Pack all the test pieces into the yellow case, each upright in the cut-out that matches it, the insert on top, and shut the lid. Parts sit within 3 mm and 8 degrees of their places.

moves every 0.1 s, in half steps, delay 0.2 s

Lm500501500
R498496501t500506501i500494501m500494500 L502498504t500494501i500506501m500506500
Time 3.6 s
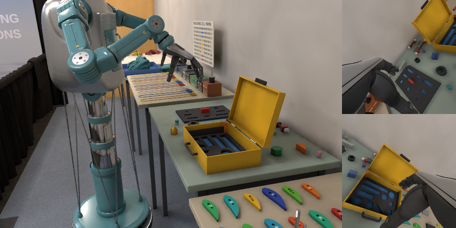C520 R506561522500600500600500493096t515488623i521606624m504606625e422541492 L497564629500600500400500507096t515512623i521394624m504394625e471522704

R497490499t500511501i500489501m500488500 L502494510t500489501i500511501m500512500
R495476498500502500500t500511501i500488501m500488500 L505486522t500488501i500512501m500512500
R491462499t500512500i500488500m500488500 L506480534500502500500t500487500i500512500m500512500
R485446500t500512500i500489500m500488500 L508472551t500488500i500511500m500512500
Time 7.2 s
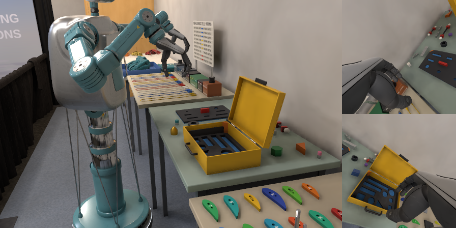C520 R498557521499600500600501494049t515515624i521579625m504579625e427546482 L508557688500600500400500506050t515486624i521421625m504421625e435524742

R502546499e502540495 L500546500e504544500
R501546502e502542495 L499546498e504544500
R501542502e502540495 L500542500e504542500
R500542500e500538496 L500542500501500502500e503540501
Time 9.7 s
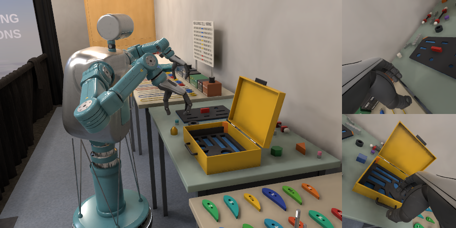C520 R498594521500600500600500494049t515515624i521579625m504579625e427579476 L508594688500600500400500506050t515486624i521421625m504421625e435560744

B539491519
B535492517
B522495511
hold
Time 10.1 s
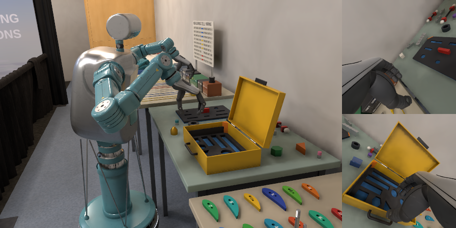C520 R511594521500600500600500497049t515515624i521579625m504579625e445579474 L515595688500600500400500502050t515486624i521421625m504421625e442560742

R494498502
hold
hold
hold
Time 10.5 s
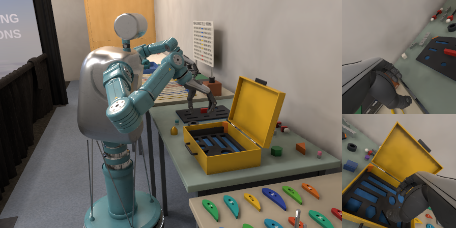C520 R521594522500600500600500500049t515515624i521579625m504579625e454579473 L520594689500600500400500500050t515486624i521421625m504421625e445560741

hold
R500502506t500498500i500502500m500502500
R505508513501500502500t500496500i500503500m500503500
R513516525502500506500m500503500
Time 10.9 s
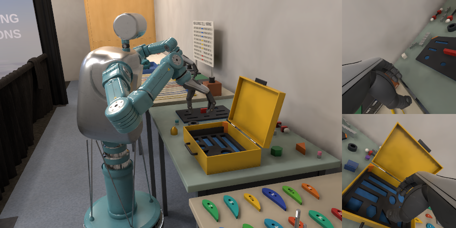C520 R521594522500600500600500500049t515515624i521579625m504579625e453579473 L520594689500600500400500500050t515486624i521421625m504421625e445560741

R518522538501496508500t500498500
R528528551499488509500
R534532566500480511500e571530540
R536534582501476513500e578524548
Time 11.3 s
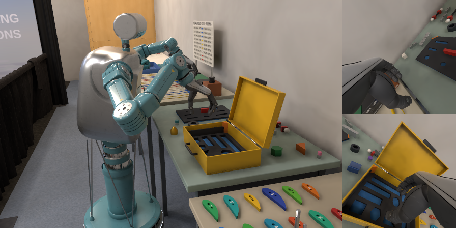C520 R523597527496600501600504501056t515512624i521582625m504582625e460583476 L520594689500600500400500500050t515486624i521421625m504421625e445560741

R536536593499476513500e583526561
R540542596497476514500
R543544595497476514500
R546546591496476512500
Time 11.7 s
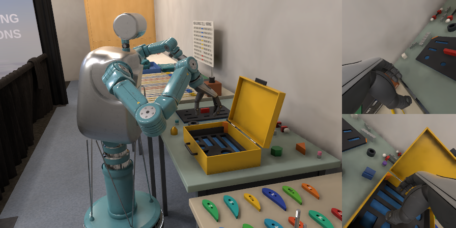C520 R530605544487599499598513517056t515511624i521582625m504582625e477590487 L520594689500600500400500500050t515486624i521421625m504421625e445560741

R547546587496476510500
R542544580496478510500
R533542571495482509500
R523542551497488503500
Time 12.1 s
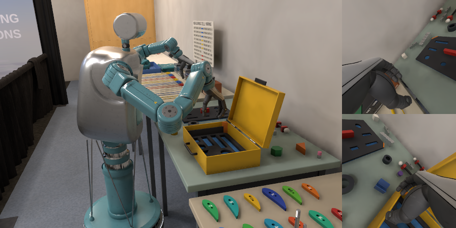C520 R539614563477597493591524533056t515511624i521582625m504582625e492594504 L520594689500600500400500500050t515486624i521421625m504421625e445560741

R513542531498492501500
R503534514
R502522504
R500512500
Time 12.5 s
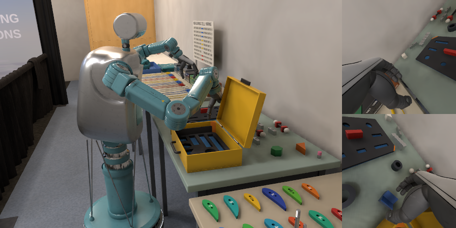C520 R544623574474596487586529541056t515511624i521582625m504582625e497596515 L520595689500600500400500500050t515486624i521421625m504421625e445560741

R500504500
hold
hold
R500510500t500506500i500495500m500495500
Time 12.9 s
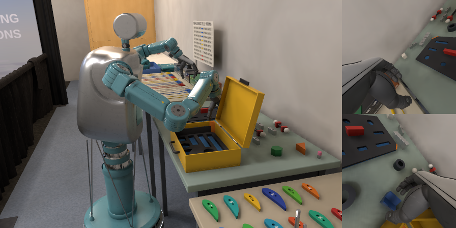C520 R544626575474596487586529542056t515511624i521582625m504582625e497598515 L520594689500600500400500500050t515486624i521421625m504421625e445560741

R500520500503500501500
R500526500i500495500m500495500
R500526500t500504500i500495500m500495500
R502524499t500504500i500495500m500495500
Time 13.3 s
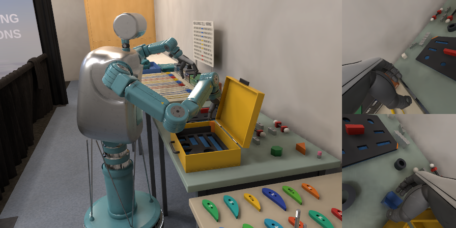C520 R544629575474596488586529542047t515516624i521578625m504578625e496599515 L520595689500600500400500500050t515486624i521421625m504421625e445560741

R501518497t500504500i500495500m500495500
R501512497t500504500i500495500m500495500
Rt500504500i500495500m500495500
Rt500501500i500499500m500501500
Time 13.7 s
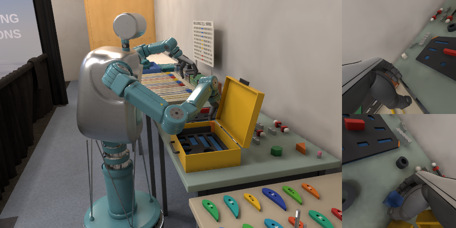C520 R544632575475596487586528542037t515520624i521572626m504572625e495601515 L520594690500600500400500500050t515486624i521421625m504421625e445560741

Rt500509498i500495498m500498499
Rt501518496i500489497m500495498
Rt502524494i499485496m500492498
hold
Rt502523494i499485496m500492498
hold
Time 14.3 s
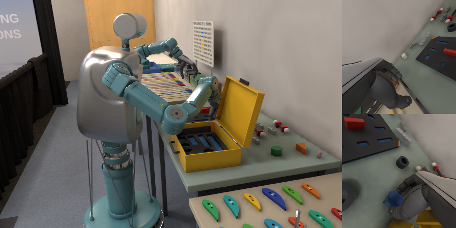C520 R544633575475596487586528542033t515522624i521570625m504570625e495601515 L520594689500600500400500500050t515486624i521421625m504421625e445560741

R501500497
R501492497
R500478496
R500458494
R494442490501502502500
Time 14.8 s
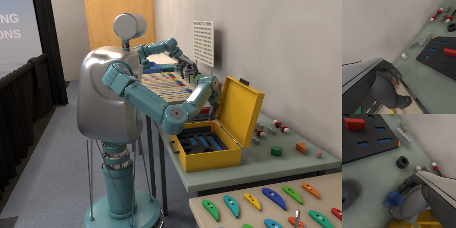C520 R544632575475596487586528542032t515523624i521570625m504570625e495601515 L520595689500600500400500500050t515486624i521421625m504421625e445560741

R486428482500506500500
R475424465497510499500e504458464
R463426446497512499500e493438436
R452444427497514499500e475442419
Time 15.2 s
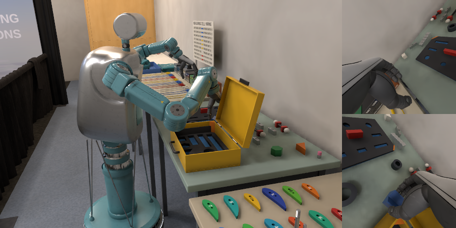C520 R542619572475596488588528539032t516523624i521570625m504570625e496597513 L520595689500600500400500500050t515486624i521421625m504421625e445560741

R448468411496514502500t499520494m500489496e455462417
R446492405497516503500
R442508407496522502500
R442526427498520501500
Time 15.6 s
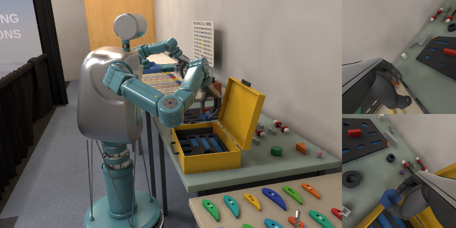C520 R532610557474596488591528531031t516524624i521570625m504571625e492586499 L520595690500600500400500500050t515486624i521421625m504421625e445560741

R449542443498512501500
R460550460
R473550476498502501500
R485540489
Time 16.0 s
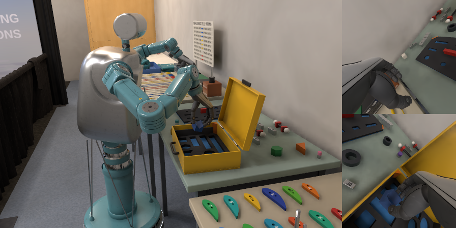C520 R521617542473596490594528521031t516524624i520569625m504571625e476585484 L520595689500600500400500500050t515486624i521421625m504421625e445560741

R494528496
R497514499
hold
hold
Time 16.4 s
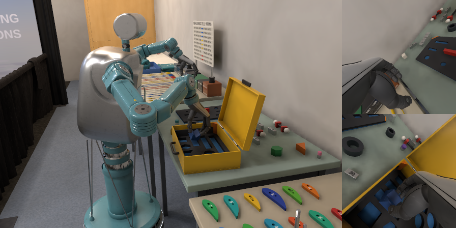C520 R518624540473596490594528520031t516524624i520569625m504570625e469586480 L520595689500600500400500500050t515486624i521421625m504421625e445560741

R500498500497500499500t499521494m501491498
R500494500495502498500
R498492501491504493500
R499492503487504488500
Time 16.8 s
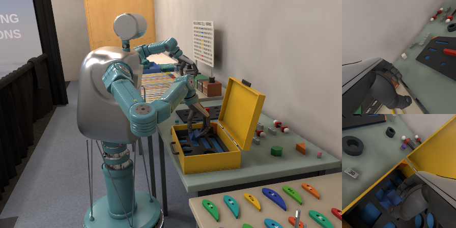C520 R518624540474596488594528519031t516524624i520569625m504571625e469586480 L520595689500600500400500500050t515486624i521421625m504421625e445560741

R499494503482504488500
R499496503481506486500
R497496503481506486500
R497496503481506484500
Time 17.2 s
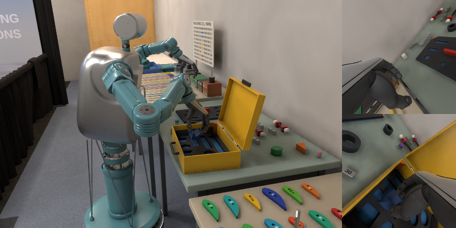C520 R518623540481596479597522514031t515524624i521569625m505571625e471588482 L520594689500600500400500500050t515486624i521421625m504421625e445560741

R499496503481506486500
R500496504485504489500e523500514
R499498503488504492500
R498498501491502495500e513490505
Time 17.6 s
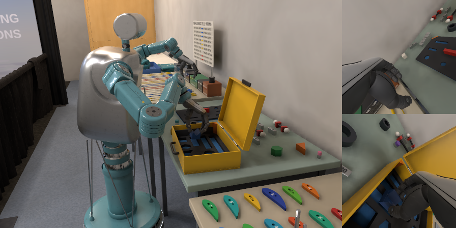C520 R518623540489594468599514507031t515524624i521569625m505571625e476590486 L520594689500600500400500500050t515486624i521421625m504421625e445560741

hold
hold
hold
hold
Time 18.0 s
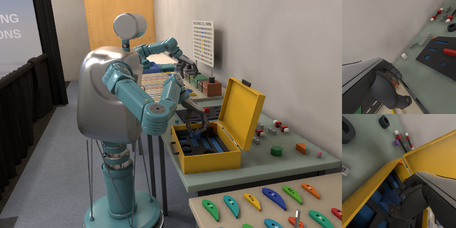C520 R517622540492592462599510505031t515524624i521569625m505571625e479589488 L520594689500600500400500500050t515486624i521421625m504421625e445560741

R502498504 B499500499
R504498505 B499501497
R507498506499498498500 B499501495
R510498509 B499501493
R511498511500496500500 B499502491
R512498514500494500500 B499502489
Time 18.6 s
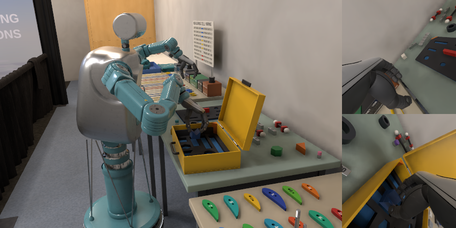C520 R517622540493592462599510505031t515524624i521569625m505571625e478589488 L521595689500600500400500501050t515486624i521421625m504421625e445560741

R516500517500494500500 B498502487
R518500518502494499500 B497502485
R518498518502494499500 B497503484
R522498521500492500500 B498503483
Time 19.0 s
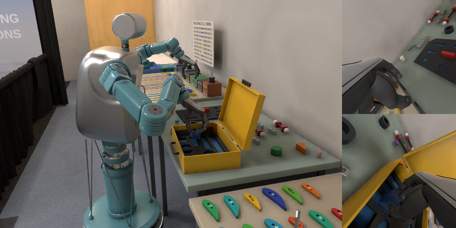C520 R518623540493592462599510505031t515524624i521569625m505571625e476590489 L523595686500600500400500504050t515486624i521421625m504421625e449560740

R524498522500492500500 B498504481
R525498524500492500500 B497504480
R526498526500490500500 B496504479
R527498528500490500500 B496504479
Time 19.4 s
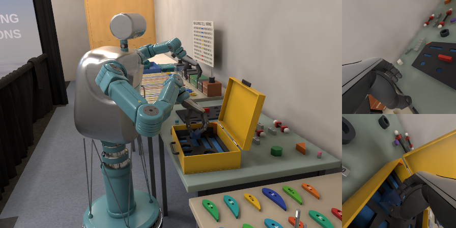C520 R518623540493592463599510505031t515524624i521569625m505571625e472591490 L526595681500600500400500509050t515486624i521421625m504421625e456560740

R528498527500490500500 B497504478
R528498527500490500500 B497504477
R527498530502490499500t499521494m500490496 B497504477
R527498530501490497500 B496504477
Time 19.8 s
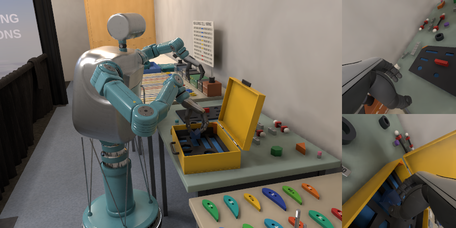C520 R517623541492592462599510505031t515524624i521569625m505571625e468591493 L529594676500600500401500515050t515486624i521421625m504421625e463560738

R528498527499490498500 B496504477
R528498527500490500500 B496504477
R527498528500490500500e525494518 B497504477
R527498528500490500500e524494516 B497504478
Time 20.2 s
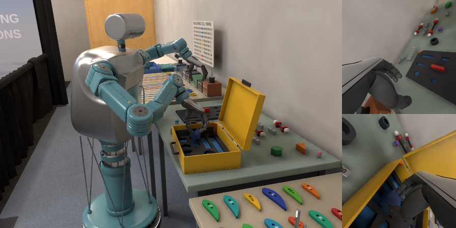C520 R517623541493592462599510505031t515524624i521569625m504570625e463592495 L532595669500600500403500523050t515486624i521421625m504421625e471560736

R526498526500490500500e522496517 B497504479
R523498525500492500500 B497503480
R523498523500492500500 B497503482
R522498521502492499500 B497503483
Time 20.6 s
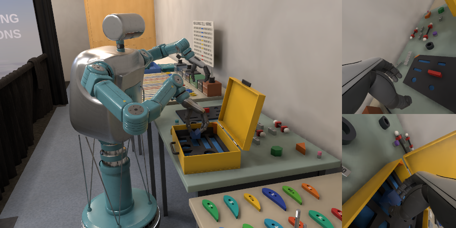C520 R518623541493592462599510505031t515524624i521569625m504571625e459591497 L535595663500600500404500529050t515486624i521421625m504421625e479560734

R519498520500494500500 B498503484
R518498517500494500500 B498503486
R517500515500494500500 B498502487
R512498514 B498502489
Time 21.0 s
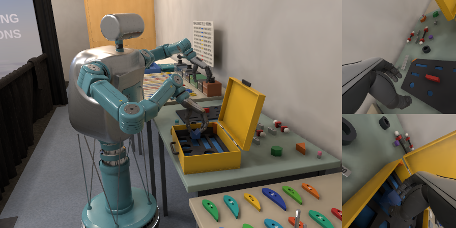C520 R517622541492592462599510505031t515524624i521569625m504570625e456591500 L537594657500600500406500535050t515486624i521421625m504421625e484560731

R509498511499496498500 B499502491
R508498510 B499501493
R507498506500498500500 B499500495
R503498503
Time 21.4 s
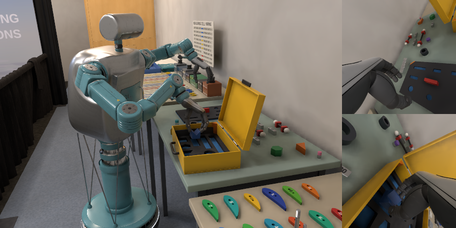C520 R517622541493592462599510505031t515524624i521569625m504571625e454591501 L538594653500600500408500538050t515486624i521421625m504421625e488560730

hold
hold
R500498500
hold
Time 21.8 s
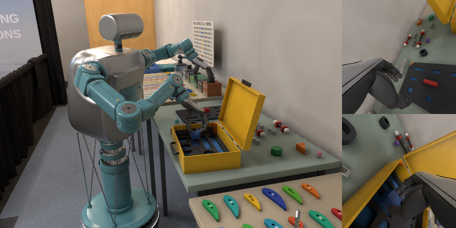C520 R517623541493592462599510505031t515524624i521569625m504571625e453591502 L538595652500600500408500539050t515486624i521421625m504421625e489560729

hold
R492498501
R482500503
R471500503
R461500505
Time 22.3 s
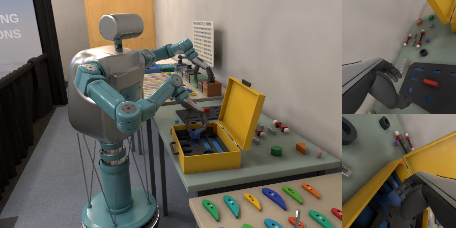C520 R516623541493592462599510505031t515524624i521569625m504571625e453591501 L538595652500600500408500539050t515486624i521421625m504421625e489560729

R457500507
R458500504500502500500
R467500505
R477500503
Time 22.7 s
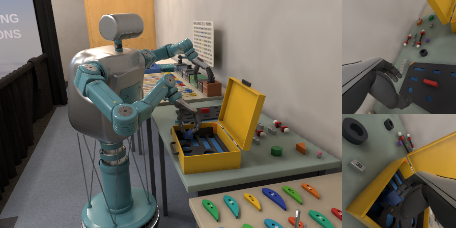C520 R508623542493592462599510505031t515524624i521569625m504570625e450593499 L538595652500600500408500539050t515486624i521421625m504421625e489560729

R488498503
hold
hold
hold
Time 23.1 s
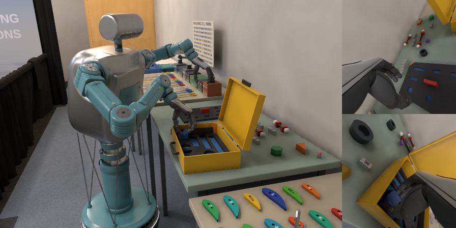C520 R504623543493592462599510504031t515524624i521569625m504570625e448594498 L538595652500600500408500539050t515486624i521421625m504421625e489560729

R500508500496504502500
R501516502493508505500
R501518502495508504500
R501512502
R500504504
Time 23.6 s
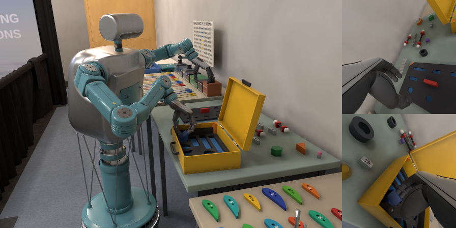C520 R504624543491592461599511502031t515524624i521569625m504570625e449594500 L538594652500600500408500539050t515486624i521421625m504421625e489560729

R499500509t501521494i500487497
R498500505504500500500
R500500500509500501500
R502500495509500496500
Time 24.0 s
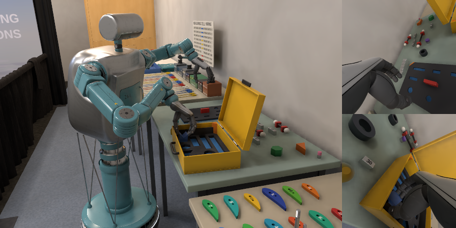C520 R504626543489591460599512499031t515523624i521568625m504570625e450595501 L538594652500600500408500539050t515486624i521421625m504421625e489560729

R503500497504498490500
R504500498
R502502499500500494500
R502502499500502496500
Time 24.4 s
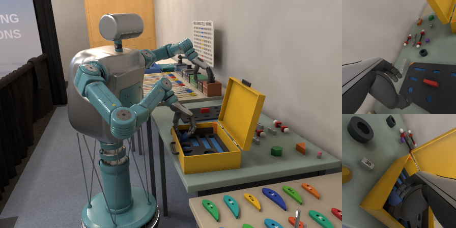C520 R504627543491593464600510500031t515523624i521568625m504570625e447596499 L538595652500600500408500539050t515486624i521421625m504421625e489560729

R499504498
R499510498502500504500
R499514498501500508500
R500512500
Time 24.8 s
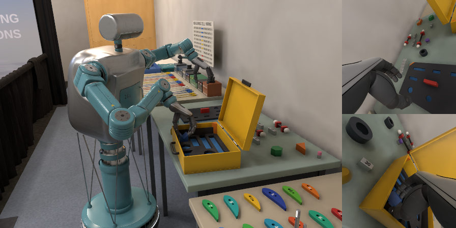C520 R505627543495593465600506500031t515522624i521567625m504570625e446597499 L538594652500600500408500539050t515486624i521421625m504421625e489560729

hold
hold
R500504500t501512498i500494499m500496499 L505502502t500495500i500505500m500505500
R500504500498500501500t500499500i500499500m500499500 L513506505
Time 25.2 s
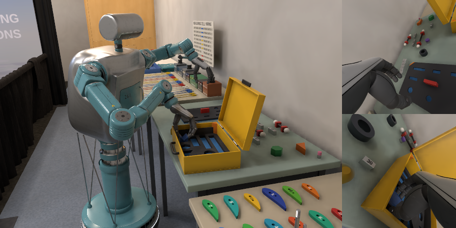C520 R505629543491593465600510500031t515523624i521568625m504570625e446597499 L538595652500600500408500539050t515486624i521421625m504421625e489560729

Ri500501500m500501500 L523514510501500502500t500495500i500505500m500505500
Rt500499500i500502500m500502500 L534518514500498504500t500496500i500502500m500501500
Rt500499500i500503500m500503500 L545522520502492504500t501486498i500508499m500504499
R497498499t501498500i500503500m500503500 L556526527502486504500t500500501i500501500m500501500
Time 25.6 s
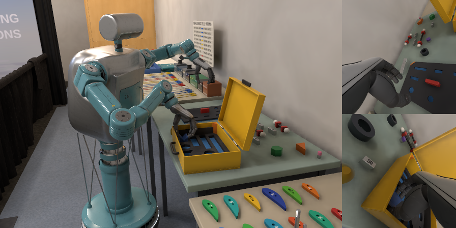C520 R505629543491593465600510500033t514521624i521568626m504570625e447597500 L540595653500600500408500539042t515482624i521425625m504425625e489560729

R497492499t501495500i500506500m500504500 L569534532504482505500t500492499i500507499m500504499
R497484499 L578538537504482505500t499506501i500497501m500499501
R497470499t500494500i500504500e508480494 L583542539505486507500
R497456499t499494500 L583544539505488507500
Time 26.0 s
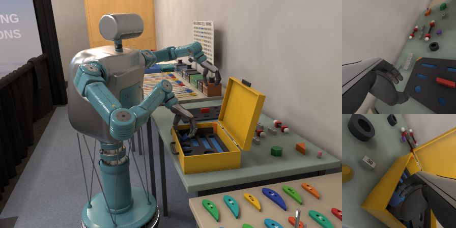C520 R505629543490593465599510500038t515521625i521572626m504574625e447597500 L552602659495600501405495531032t516475624i521430625m504428625e492565727

R497442497t499493500e517464493 L584544537505490507500m500499500
R498428496t499497500e521442487 L586544536503492507500
R499414492t499500500e519414477 L587542538503492507500
R497406486502500499500t500502500e510396472 L585538539502492506500
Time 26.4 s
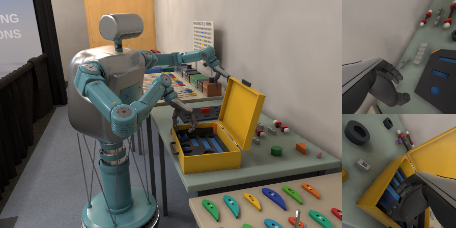C520 R504621543491593465600510500045t516516625i521576626m504576625e449592499 L570611667489599503403489522037t515479624i521427626m504427626e500574721

R491406478502502499500e496390469 L575532536502494506500
R487412469502504499500t500502500e478394468 L565528532500496504500
R483428457504506498500e457412464 L549526523501496502500
R477448445507508497500e438444460 L532528515
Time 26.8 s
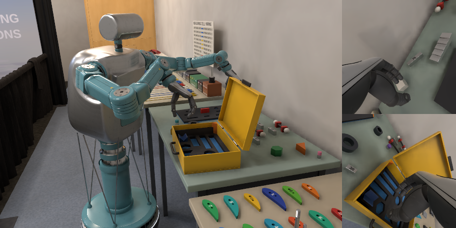C520 R503602540492593465600509500045t515516625i521576626m504576625e451572493 L587619675482598503403482517038t515480624i521427626m504427626e508580711

R465466430512512497500e418480454 L518524508502498499500
R454478419517518495500e400500452 L509516505
R442490416521522493500 L503506501
R435500416523522493500 L500502500499500498500
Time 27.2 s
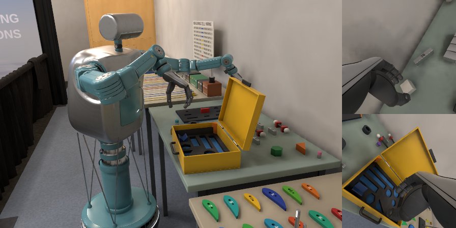C520 R498590529491595470600507494044t515517625i521576626m504576625e439559485 L594625679481598503403480515038t515480624i521427626m504427626e513582704

R432508420523522493500 L500498500
R433516426520522492500
R445524434514522492500
R457528442510522494500
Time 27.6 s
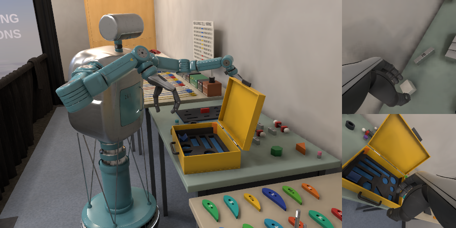C520 R485589512494599488598504479044t515517625i521576626m504576625e411562477 L595626679481598503403481514038t515480624i521427626m504427626e512583705

R467522457508518494500
R471512471507514495500
R477504486505510496500
R484498493
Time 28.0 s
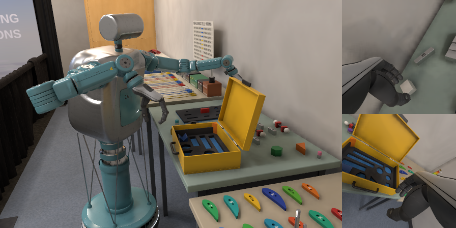C520 R475594500498600497594501465044t515517625i521576626m504576625e389562478 L595626679481598503403481514038t515480624i521427626m504427626e512583705

R493496499502502499500
hold
R500500500
hold
